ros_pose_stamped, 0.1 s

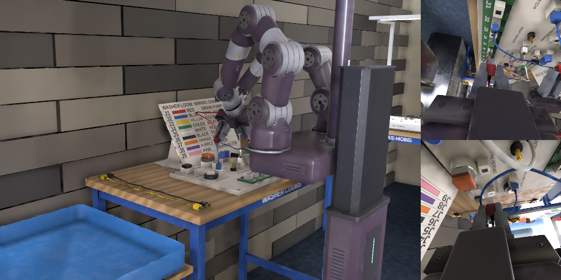R 486 -99 129, -2 63 -78, -100 0 2, 17. L 292 -31 177, -1 -64 -77, 100 -1 0, 17. Base. Camera -642 1269 479, 64 -74 -20, -76 -65 1
right_pose: {position: {x: 0.4856, y: -0.0994, z: 0.1288}, orientation: {x: -0.667, y: 0.668, z: 0.240, w: 0.228}}
right_gripper: {position: 0.0171}
left_pose: {position: {x: 0.2917, y: -0.0309, z: 0.1768}, orientation: {x: 0.668, y: 0.663, z: -0.242, w: 0.238}}
left_gripper: {position: 0.0171}
base: {forward: 0.0000, left: 0.0000, turn_left: 0.000}

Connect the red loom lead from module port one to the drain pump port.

right_pose: {position: {x: 0.4855, y: -0.0989, z: 0.1025}, orientation: {x: -0.671, y: 0.663, z: 0.237, w: 0.234}}
right_gripper: {position: 0.0000}
left_pose: {position: {x: 0.2912, y: -0.0312, z: 0.1261}, orientation: {x: 0.660, y: 0.666, z: -0.247, w: 0.245}}
left_gripper: {position: 0.0000}
base: {forward: 0.0000, left: 0.0001, turn_left: 0.000}
